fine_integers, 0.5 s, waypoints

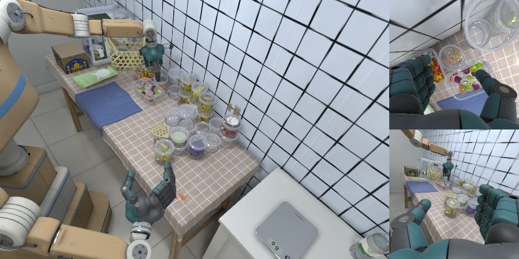R 563 -45 227, -5 100 0, 97 5 25, 119, tips 0 -74 180, 43 71 184, 14 71 184, -14 71 184, -43 71 184. L 452 715 157, 11 15 -98, 34 -93 -11, 109, tips 0 68 180, 43 -66 184, 14 -66 184, -14 -66 184, -43 -66 184. Camera 654 -508 990, 5 68 -73, 99 6 13
56278,-4490,22692,-10412,-14111,-13575,11885,0,-7364,18032,4273,7102,18374,1424,7102,18374,-1425,7102,18374,-4273,7102,18374,45244,71493,15747,-29574,-5126,-1970,10880,0,6847,18012,4273,-6613,18370,1425,-6613,18370,-1424,-6613,18371,-4273,-6613,18370

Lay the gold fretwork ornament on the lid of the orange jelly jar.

56332,-4501,22664,-10438,-14113,-13580,11988,0,-7425,18021,4273,7171,18355,1424,7143,18368,-1424,7143,18368,-4273,7171,18355,44536,60848,18281,-28525,-11597,-1381,10940,0,6903,17999,4273,-6654,18367,1424,-6654,18367,-1424,-6654,18367,-4273,-6654,18367
